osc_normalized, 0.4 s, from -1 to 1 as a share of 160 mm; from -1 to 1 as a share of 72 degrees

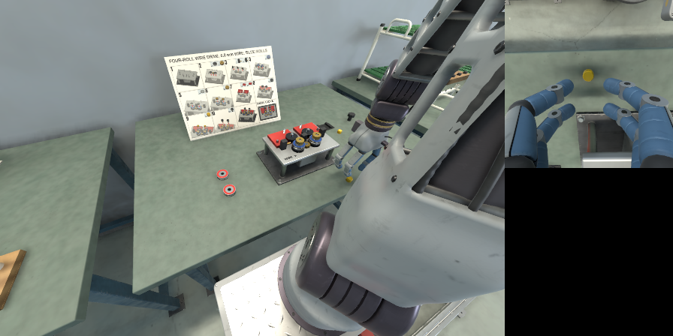R 518 -273 54, 0 -1 -100, 0 100 -1, 36, tips 18 -26 146, 18 26 146, -18 27 146, -18 -27 147. Base. Head -24 48. Camera 316 158 443, 61 -27 -74, -41 -91 0

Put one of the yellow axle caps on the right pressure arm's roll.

[0.001, 0.001, -0.150, 0.000, 0.000, 0.000, 0.67, 0.000, 0.026, -0.006, 0.000, -0.034, -0.009, 0.000, -0.033, -0.003, 0.000, 0.034, -0.009, 0.000, 0.000, 0.000, 0.000, 0.000]
